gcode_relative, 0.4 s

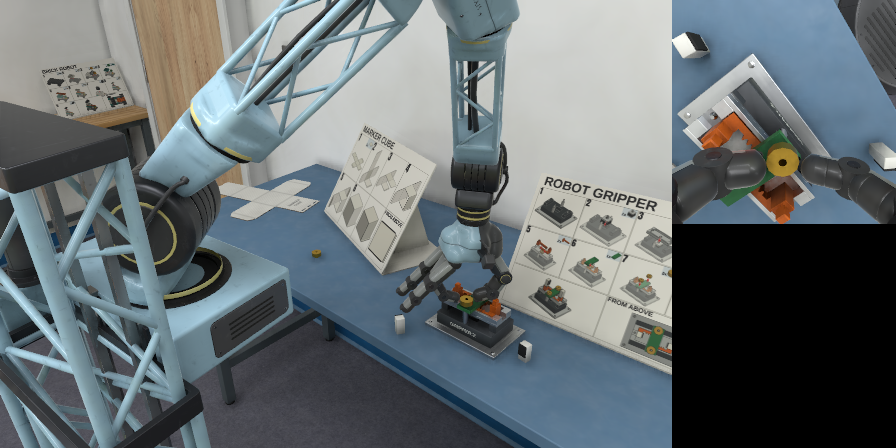R 540 -222 91, -2 2 -100, -68 73 3, 25, tips 0 -26 158, 30 125 157, 0 23 160, -30 123 159. Base. Camera -289 -628 717, 67 60 -44, 64 -77 -6

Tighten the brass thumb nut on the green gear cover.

G91 G1 X0.3 Y1.0 Z0.8 A0.0 B0.0 C-0.5 S15.7
M100 (thumb) 0.0 0.1 0.2
M100 (middle) 0.0 -6.8 0.0
